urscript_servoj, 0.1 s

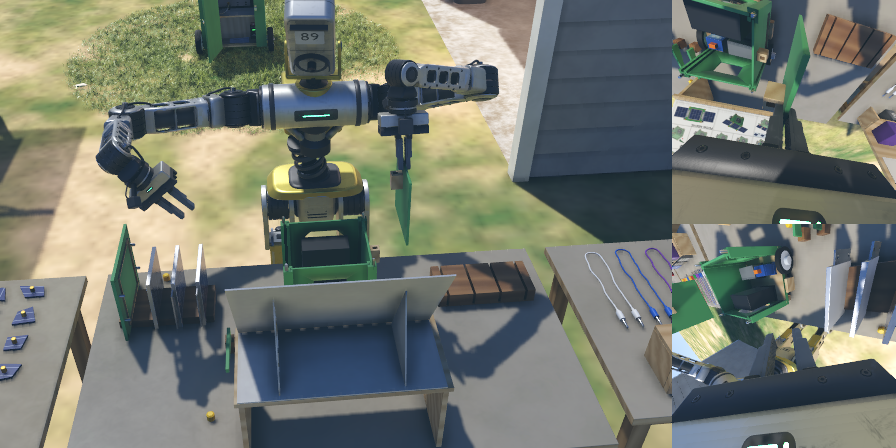R joints 108 69 -95 77 -46 98 11, 439 -339 330, -5 64 -77, 7 -76 -64, 24. L joints 126 42 -90 99 -77 100 -122, 448 181 428, 34 2 -94, 0 100 2, 5. Torso joints 480. Base. Camera 1847 -116 1334, -79 8 -61, 10 100 0
servoj([1.8924, 1.1996, -1.6586, 1.3391, -0.8003, 1.7114, 0.1938]) # right
rq_move(199) # right
servoj([2.2039, 0.7391, -1.5702, 1.7335, -1.3354, 1.7407, -2.1375]) # left
rq_move(242) # left
set_torso([0.480])
set_base([0.000, 0.000, 0.0000])

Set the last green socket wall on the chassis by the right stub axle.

servoj([1.8901, 1.2010, -1.6592, 1.3399, -0.8001, 1.7093, 0.1910]) # right
servoj([2.2195, 0.5539, -1.5523, 1.6066, -1.3137, 1.7464, -2.0744]) # left
rq_move(254) # left
set_torso([0.481])
set_base([0.000, 0.000, -0.0001])
